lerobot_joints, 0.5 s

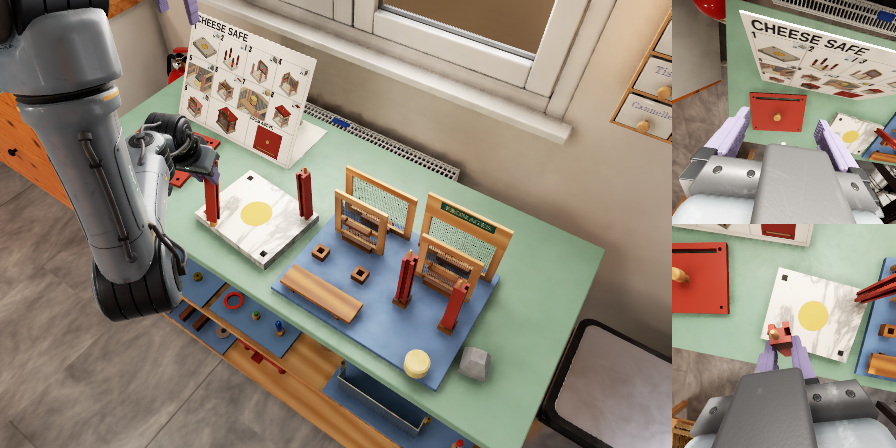R joints -17 16 -45 108 25 -62 4, 301 -59 187, 37 13 -92, 33 -94 0, 23. L joints 30 -2 11 74 -29 -106 19, 587 259 341, 0 0 -100, 0 -100 0, 94. Torso joints 786. Base. Camera -177 -714 978, 52 34 -79, 55 -84 0
{"right_j1.pos": -17.1, "right_j2.pos": 16.3, "right_j3.pos": -45.0, "right_j4.pos": 107.9, "right_j5.pos": 24.9, "right_j6.pos": -61.8, "right_j7.pos": 3.6, "right_grip.pos": 24, "left_j1.pos": 30.3, "left_j2.pos": -2.3, "left_j3.pos": 10.8, "left_j4.pos": 74.3, "left_j5.pos": -28.6, "left_j6.pos": -105.6, "left_j7.pos": 19.4, "left_grip.pos": 100, "t1.pos": 786.0, "forward.pos": 0.0, "left.pos": 0.0, "turn_left.pos": 0.0}

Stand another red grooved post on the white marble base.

{"right_j1.pos": -15.2, "right_j2.pos": 13.0, "right_j3.pos": -57.8, "right_j4.pos": 102.6, "right_j5.pos": 50.1, "right_j6.pos": -48.4, "right_j7.pos": 2.1, "right_grip.pos": 0, "left_j1.pos": 30.3, "left_j2.pos": -2.3, "left_j3.pos": 10.8, "left_j4.pos": 74.2, "left_j5.pos": -28.6, "left_j6.pos": -105.6, "left_j7.pos": 19.4, "left_grip.pos": 100, "t1.pos": 786.0, "forward.pos": 0.0, "left.pos": 0.1, "turn_left.pos": 0.0}
